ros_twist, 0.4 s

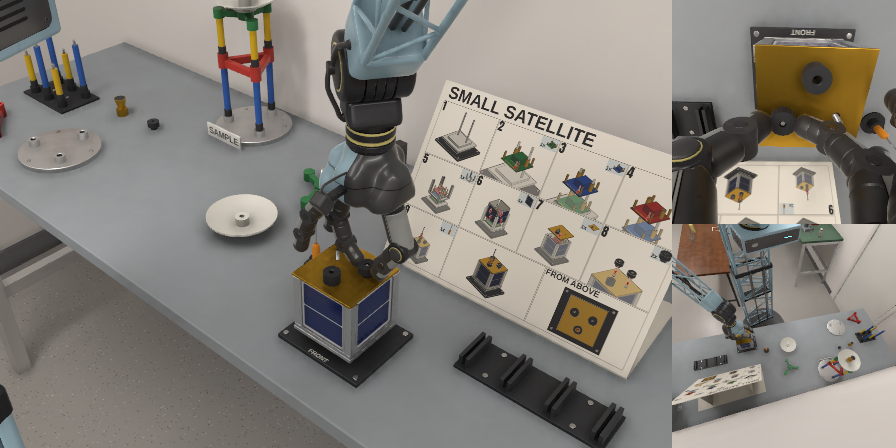R 398 -342 153, 0 0 -100, 32 95 0, 18, tips 0 -22 176, 30 94 176, 0 18 177, -30 94 176. Base. Camera -328 -623 774, 74 33 -59, 41 -91 0

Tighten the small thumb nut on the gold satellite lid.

twist: {linear: {x: -0.001, y: 0.000, z: 0.001}, angular: {x: 0.00, y: 0.00, z: 0.00}}
gripper: {position: 0.021}
thumb: {thumb_x: 0.000, thumb_y: -0.060, thumb_z: 0.023}
index: {index_x: 0.000, index_y: 0.000, index_z: 0.000}
middle: {middle_x: 0.000, middle_y: 0.081, middle_z: 0.038}
ring: {ring_x: 0.000, ring_y: 0.000, ring_z: 0.000}
cmd_vel: {linear: {x: 0.000, y: 0.000}, angular: {z: 0.000}}
